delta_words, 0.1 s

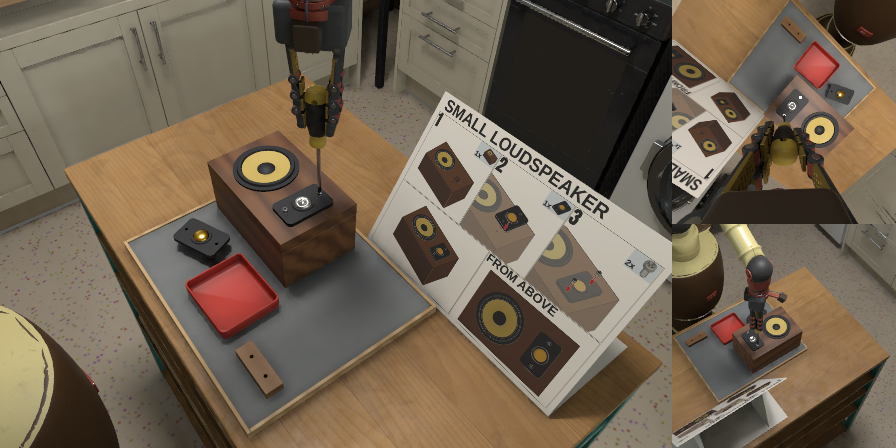R -28 504 672, 0 100 0, -99 0 17, 30. Camera 803, 0 74 67, 100 0 0

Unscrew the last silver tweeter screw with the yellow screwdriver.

R right 1 down 3 away 1 tipnear 1 ccw 19 close 9
